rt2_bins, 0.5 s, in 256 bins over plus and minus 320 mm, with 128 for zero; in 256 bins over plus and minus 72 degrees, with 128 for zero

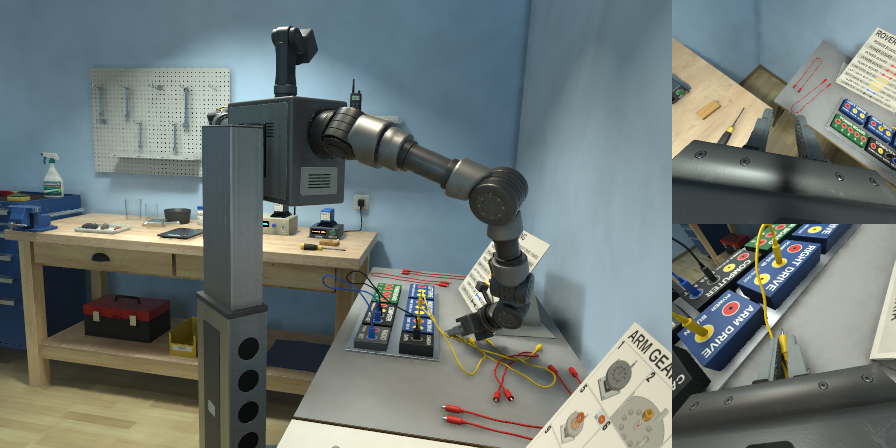R 359 -396 18, 6 82 -57, 100 -8 0, 10. L 473 366 426, 64 -29 -71, -42 -91 0, 32. Base. Camera -670 -1163 513, 61 78 -16, 79 -61 3

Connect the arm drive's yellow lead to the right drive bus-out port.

0 128 128 155 128 129 128 255 128 128 128 128 128 128 180 128 128 128
